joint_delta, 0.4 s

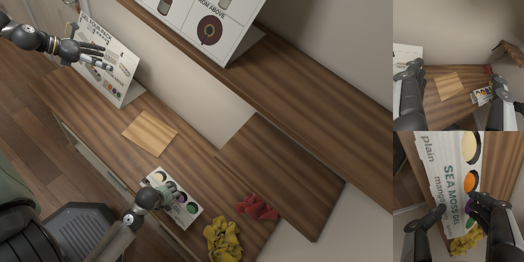R joints -19 11 -5 122 -3 -79 13, 438 -251 96, 41 -7 -91, 91 3 41, 43, tips 0 -33 144, 23 28 147, 0 28 147, -23 28 147. L joints 82 91 -93 138 -19 -16 -152, 530 236 410, 75 -47 -46, -28 -86 43, 126, tips 0 76 145, 23 -74 147, 0 -74 147, -23 -74 147. Torso joints 881. Base. Camera 214 -388 1105, 46 24 -86, 69 -70 17

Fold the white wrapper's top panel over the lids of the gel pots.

R572440539455469423455546t500470497i500518500m500519500r500519500 B500500500
